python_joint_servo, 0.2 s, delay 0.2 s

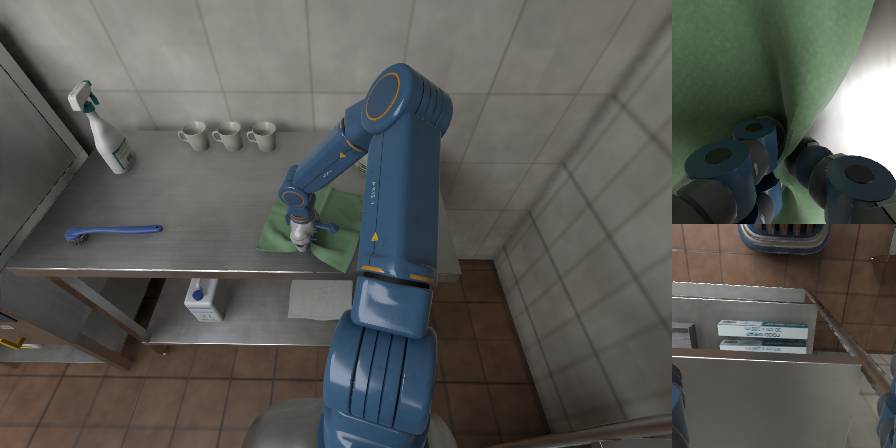R joints -42 35 -15 116 -14 41 -49, 379 11 1100, 0 0 -100, 0 100 0, 115, tips 0 -72 116, 15 70 117, -15 70 117. L joints 74 41 -47 111 73 38 -92, -106 570 926, 2 4 -100, -24 -97 -5, 0, tips 0 12 118, 16 -9 120, -15 -9 120. Torso joints 306. Camera -21 75 1634, -1 62 -79, 100 1 0
right.servo_j([-0.730, 0.606, -0.253, 2.016, -0.244, 0.723, -0.863])
right.gripper.move(0.115)
right.move_thumb(0.000, -0.072, 0.116)
right.move_index(0.015, 0.070, 0.117)
right.move_middle(-0.015, 0.070, 0.117)
left.servo_j([1.289, 0.717, -0.816, 1.940, 1.275, 0.657, -1.604])
left.gripper.move(0.000)
left.move_thumb(0.000, 0.012, 0.118)
left.move_index(0.016, -0.009, 0.120)
left.move_middle(-0.015, -0.009, 0.120)
torso.move(0.306)

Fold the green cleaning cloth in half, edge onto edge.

left.servo_j([1.286, 0.713, -0.819, 1.948, 1.269, 0.656, -1.603])
left.move_thumb(0.000, 0.003, 0.112)
left.move_index(0.015, -0.003, 0.117)
left.move_middle(-0.015, -0.004, 0.117)
